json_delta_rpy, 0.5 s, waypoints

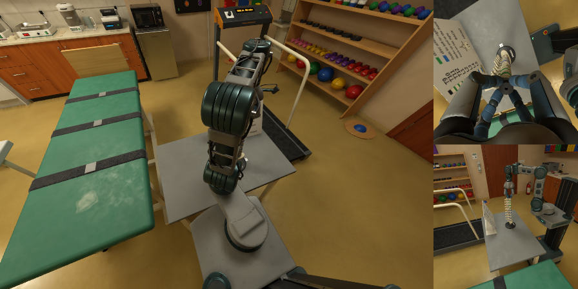R 441 -178 418, 0 0 -100, -34 94 0, 24, tips 0 -21 157, 22 0 157, 0 22 157, -20 0 157. Base. Head -22 52. Camera 10 135 858, 58 -23 -78, -37 -93 0

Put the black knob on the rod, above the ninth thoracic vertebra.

{"arm": {"position": {"x": 0.0, "y": 0.0, "z": -2.0}, "rotation": {"roll": 0.0, "pitch": 0.0, "yaw": -35.8}, "grip": 0.06, "thumb": {"thumb_x": 1.0, "thumb_y": 11.0, "thumb_z": -5.0}, "index": {"index_x": -19.8, "index_y": 0.0, "index_z": -10.7}, "middle": {"middle_x": 2.0, "middle_y": -17.8, "middle_z": -8.7}, "ring": {"ring_x": 15.1, "ring_y": 0.0, "ring_z": -7.8}}, "base": {"forward": -0.1, "left": 0.0, "turn_left": 0.0}}
